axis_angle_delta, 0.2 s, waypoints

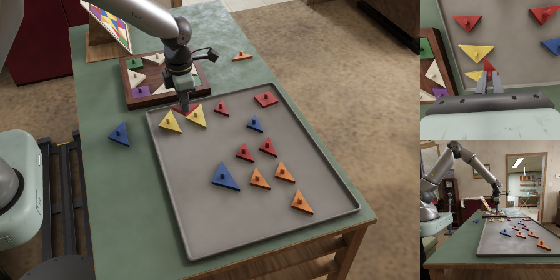R 543 138 100, 0 0 -100, 0 -100 0, 11. Base. Camera 395 -687 800, 18 68 -71, 95 -29 -5

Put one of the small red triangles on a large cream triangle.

position: -1.1 3.0 0.0; rotation: 0.00 0.00 1.00 8.3; gripper: 0.0
base: 0.0 0.1 0.0
